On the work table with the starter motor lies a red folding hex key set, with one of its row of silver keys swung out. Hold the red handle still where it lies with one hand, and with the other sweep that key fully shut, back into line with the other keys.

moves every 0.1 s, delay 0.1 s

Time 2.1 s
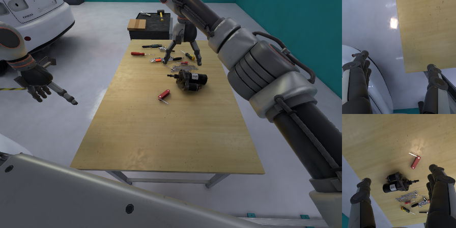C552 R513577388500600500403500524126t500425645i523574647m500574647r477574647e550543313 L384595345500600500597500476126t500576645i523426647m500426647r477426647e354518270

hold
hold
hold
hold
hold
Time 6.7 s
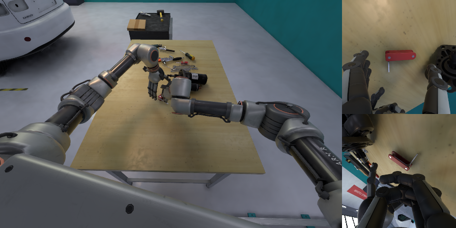C552 R493627388472568567475562426000t500527602i523477612m500530647r477477612e584583308 L487633405514599505566486574126t500576645i523426647m500426647r477426647e425587338

R496515499506497499500i500500495r500500495 L509506506490501507500
R498510499t500500502i500500495r500500495 L505503503494501505500
R499505500501500501500i500500495r500500495 L502501502
Rt500500499i500500495r500500495
Ri500500495r500500495
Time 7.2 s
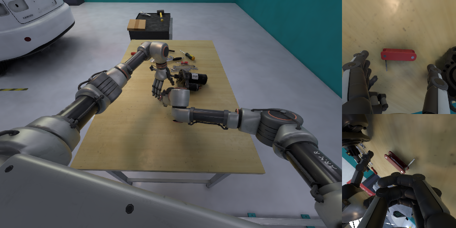C552 R492632388470565570477566429000t500526604i523477605m500530647r477477605e584588307 L490635406507600494567500574126t500576645i523426647m500426647r477426647e438581342

Ri500500495r500500495 L499500500500500500500
Ri500501495r500501495
Ri500501496r500501496 L500501500
R499505501500499500500t500500501 L498507500500499500500
R498510501500497500500t500500501 L496514500500498500500
R498511501t500499499 L496517501500498500500
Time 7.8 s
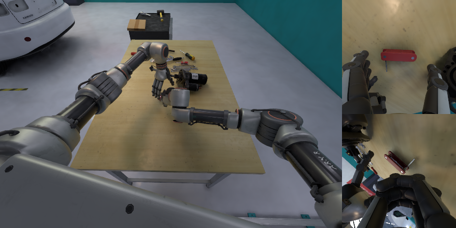C552 R492634388469565570478566429000t500526602i523478598m500530647r477478598e584588306 L489637406507600494567500575126t500576645i523426647m500426647r477426647e437582342

R500510501 L498517501
R500508501 L500512500500499500500
Rt500501500 L500506499
R500502500t500501501
R500501500t500500499
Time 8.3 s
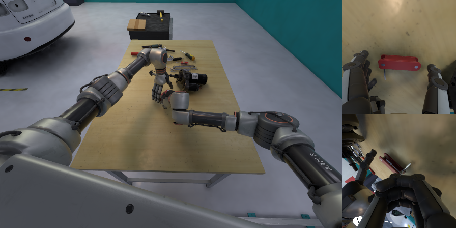C552 R492638388468565569479566428000t500525601i523478598m500530647r477478598e583590306 L488643406507600494565500576126t500576645i523426647m500426647r477426647e438584341

hold
Rt500499499
Rt500500501 Lt500497500i500503500m500503500r500503500
R500504500 Lt500492500i500508500m500508500r500508500
R501509501t500500499 Lt500488500i500512500m500512500r500512500
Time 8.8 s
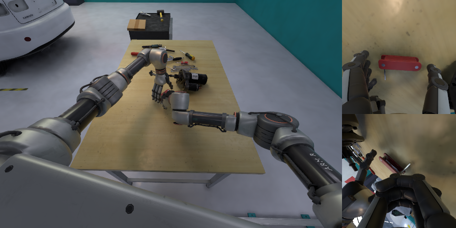C552 R492639388468565569479566428000t500525601i523478598m500530647r477478598e583591306 L488643406507600494565500576125t500573645i523430647m500430647r477430647e438584341

R502509503t500500499 Lt500489500i500511500m500511500r500511500
R503507504 Lt500491500i500511500m500511500r500511500
R504504504t500500501 Lt500493500i500510500m500510500r500510500
R506502505 Lt500494500i500504500m500504500r500504500
R508501508t500500499 Lt500494500i500504500m500504500r500504500
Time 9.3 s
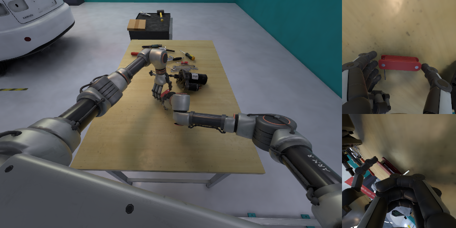C552 R494642391468565569479566428000t500525600i523478598m500530647r477478598e583592305 L488643406507600494565500576097t500560646i523445647m500445647r477445647e438584341

R511500511t500500499 L500501501t500499500
R511500512t500500499 L500502501t500490501i500508500m500508500r500508500
R508500512t500500501m500499499 L500502500t500478501i500513500m500514500r500513500
R505500513 Lt500475500i500513500m500515500r500513500
R504500514t500499500m500498499 Lt500478500i500513499m500520499r500513499
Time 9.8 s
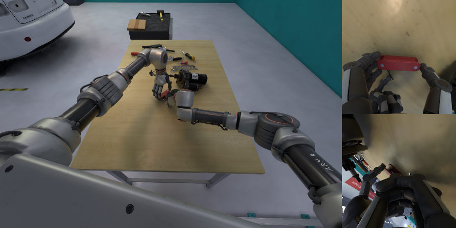C552 R498642397468565569479566428000t500526600i523478598m500529646r477478598e583590306 L488644407507600494565500576092t500554646i523457647m500444646r477457647e438584341

R503500514t500500499m500499499 Lt500484499i500507499m500520500r500507499
R501500513t500500499 Lt500492500i500501500m500518501r500501500
R499500513t500501501 Lt500496500i500496501m500516501r500496501
R498500513m500501501 Lt500498500i500494501m500515501r500494501
R497499512t500499500m500502502 Lt500498500i500494500m500514501r500494500
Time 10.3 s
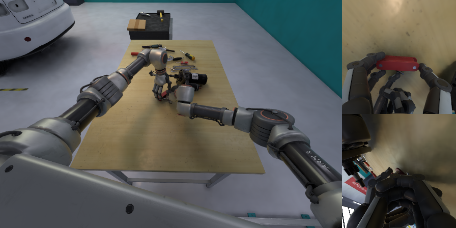C552 R499642405468565569479566428000t500526600i523478598m500529646r477478598e578588308 L488644407507600494565500576093t500554646i523460647m500443646r477460647e438585341

R495498511t500499499m500501502 Lt500499500m500512501
R495499510t500499500m500501502 Lt500499500i500497500r500497500
R495500507t500500501 Li500498500m500510501r500498500
R495500506m500499500 Lt500498500i500498500r500498500
R495500506t500500499m500499499 Lt500498500
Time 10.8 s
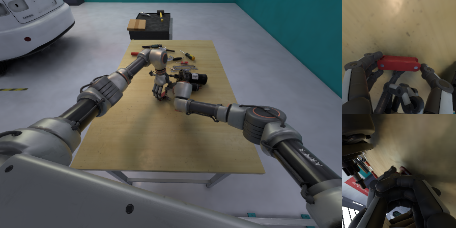C552 R496641409468565569479566428000t500525601i523478598m500530648r477478598e572587309 L488644407507600494565500576094t500558645i523455647m500446646r477455647e438585341

R495501505m500499498 Lm500508500
R496501504t500500499m500501498 Li500499500r500499500
R496501503t500500501m500501498
R498500501
R502500496t500500499m500501500
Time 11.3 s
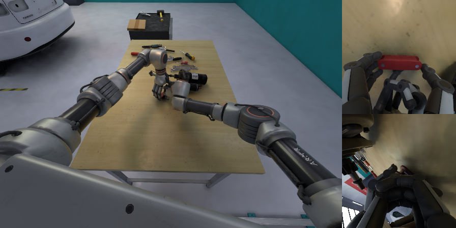C552 R494642411468565569479566428000t500525600i523478598m500529645r477478598e569586309 L488644407507600494565500576094t500559644i523454647m500447646r477454647e438584341

R505500492t500500499m500501502 Li500499500r500499500
R507499490t500500499
R507497489t500500501m500499501 Lt500497501
R506494489
R505491490t500500499
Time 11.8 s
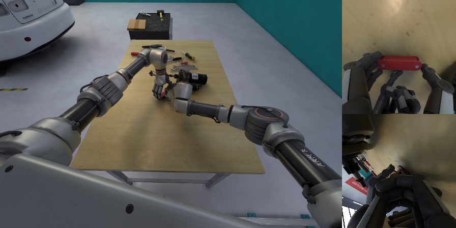C552 R497640406469565569479566428000t500525600i523478598m500530647r477478598e577587308 L488644406507600494565500576094t500559645i523454647m500447646r477454647e438584341

R503492493t500500499 Lm500506501
R503495496t500500499 Lt500497500
Rt500500502
R500499500
Rt500499500
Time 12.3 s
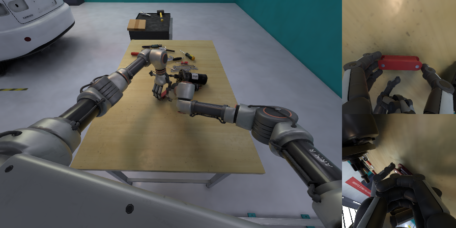C552 R498638403468565569479566428000t500526601i523478598m500530647r477478598e580586308 L488644406507600494565500576094t500559644i523454647m500447646r477454647e438584341

Rt500500499
R501499499t500493516i500506521m500485500r500506521 Lt500498500m500504500
R503495496t500459543i500542549m500491500r500542549 Lt500499500m500501500
R505489492t500449543i500548546m500498500r500548546 Lt500501500m500499500
R508483486t500449531i500546528m500510500r500546528 Lt500501500i500498500m500499500r500498500
R510480482t500460511i500526507m500516499r500526507 Lt500502500i500497500m500498500r500497500
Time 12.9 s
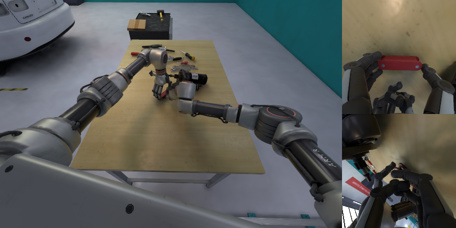C552 R500634401468565569479567428011t500494639i523513644m500523647r477513644e586584308 L488644406507600494565500576096t500560644i523454647m500446646r477454647e438584341

R510478481t500474503i500523501m500518499r500523501 L500498500t500503500i500496500m500497500r500496500
R510478482t500476499i500522500m500519500r500522500 L500494500t500505500i500492500m500494500r500492500
R509481484t500477498i500523500m500519500r500523500 L499485500t500508500i500486500m500490500r500486500
R508484487t500476499i500522500m500519500r500522500 L499476501t500509501i500483500m500487501r500483500
R506488490t500478500i500520500m500519500r500520500 L499468501t500509501i500485500m500489501r500485500
